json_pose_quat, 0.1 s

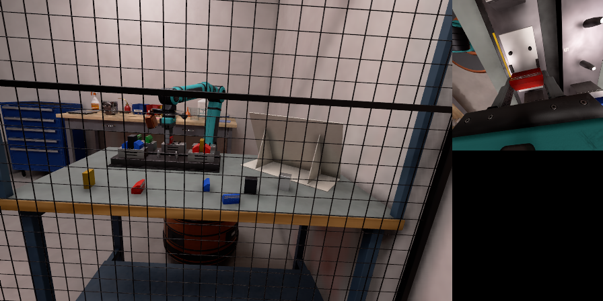R 399 -231 92, 0 -1 -100, 98 -20 0, 56. Base. Camera 1563 -169 346, -95 20 -25, 19 98 6
{"arm": {"position": [0.399, -0.231, 0.092], "rotation": [0.002, 0.773, 0.634, -0.002], "gripper": 0.056}, "base": [0.000, 0.000, 0.000]}

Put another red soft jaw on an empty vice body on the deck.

{"arm": {"rotation": [0.002, 0.774, 0.634, -0.003], "gripper": 0.070}}
